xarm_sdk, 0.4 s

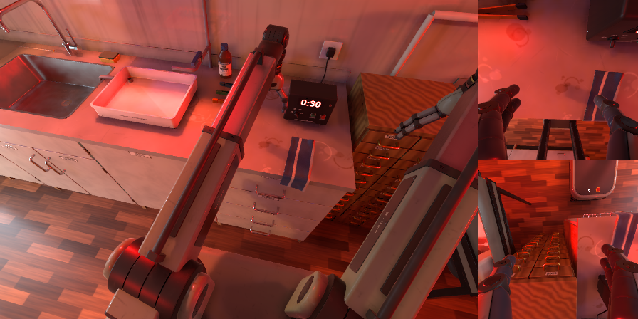R 531 -410 1155, 0 0 -100, 0 100 0, 126, tips 0 -75 146, 12 74 147, -12 74 147. L 660 50 1063, 0 0 -100, -2 -100 0, 114, tips 0 65 146, 12 -67 147, -12 -67 147. Camera 31 15 1615, 56 12 -82, 21 -98 0
right.set_servo_cartesian([530.7, -409.8, 1155.4, 180.0, 0.0, 180.0])
right.set_gripper_position(850)
right.move_thumb(0.0, -74.9, 145.6)
right.move_index(11.5, 73.6, 146.8)
right.move_middle(-11.5, 73.6, 146.8)
left.set_servo_cartesian([659.6, 49.7, 1063.4, -179.8, 0.1, -1.0])
left.set_gripper_position(772)
left.move_thumb(0.0, 64.7, 146.4)
left.move_index(11.5, -66.9, 147.1)
left.move_middle(-11.5, -66.9, 147.1)

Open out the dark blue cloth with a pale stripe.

left.set_servo_cartesian([657.2, -15.6, 1039.7, -179.8, 0.1, -2.1])
left.set_gripper_position(615)
left.move_thumb(0.0, 54.6, 145.5)
left.move_index(11.5, -51.2, 146.3)
left.move_middle(-11.5, -51.2, 146.3)
